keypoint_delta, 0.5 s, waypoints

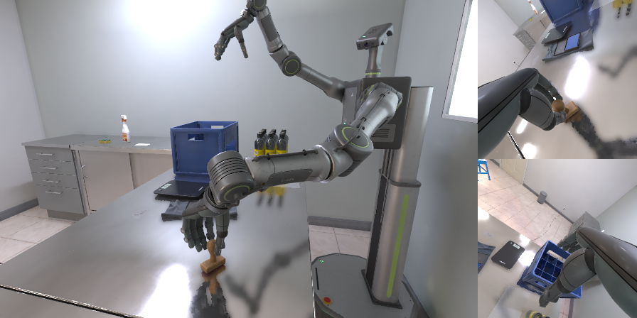R -32 -187 1171, 0 100 0, -97 0 24, 114, tips 18 -13 147, 25 124 148, 5 125 149, -15 125 145, -33 123 122. L -68 361 518, 0 100 0, 58 0 -82, 22, tips 18 -36 147, 25 -77 150, 4 -75 148, -15 -70 145, -33 -73 130. Camera 426, 0 25 97, 100 1 0

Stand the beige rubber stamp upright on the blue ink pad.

R500500500500500500500500500 L497464526493500513507500486t501486496i499512497m500504499r500499500l500499500
